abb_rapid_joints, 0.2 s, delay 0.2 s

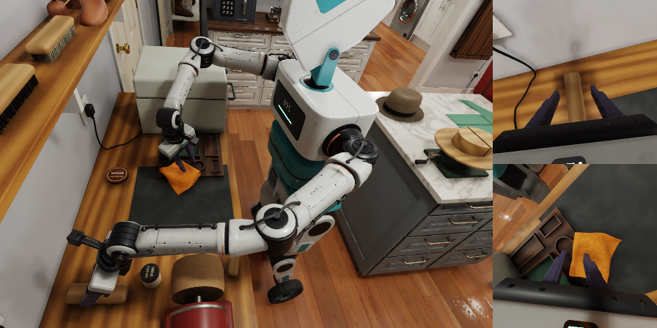R joints 99 20 -113 85 -73 84 -64, 442 -129 59, -22 -15 -97, 80 55 -26, 42. L joints 85 28 -92 45 90 -55 1, 743 272 85, 46 -13 -88, -27 -96 0, 78. Torso joints 404. Base. Camera 529 623 830, -29 -65 -71, -95 30 11
T_ROB_R: MoveAbsJ [98.7,20.2,-113.5,85.3,-72.7,84.2,-64.3], vmax, fine, tool0;
T_ROB_R: g_MoveTo 42.3;
T_ROB_L: MoveAbsJ [85.2,28.4,-92.1,44.8,89.6,-55.3,1.2], vmax, fine, tool0;
T_ROB_L: g_MoveTo 78.3;
Set_torso [403.7];
Set_base [0.0,0.0,0.0];

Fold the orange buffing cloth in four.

T_ROB_R: MoveAbsJ [96.7,18.9,-114.2,83.6,-73.7,83.4,-64.6], vmax, fine, tool0;
T_ROB_R: g_MoveTo 26.3;
T_ROB_L: MoveAbsJ [85.2,28.4,-92.0,44.7,89.7,-55.3,1.1], vmax, fine, tool0;
Set_base [-0.1,0.0,0.0];
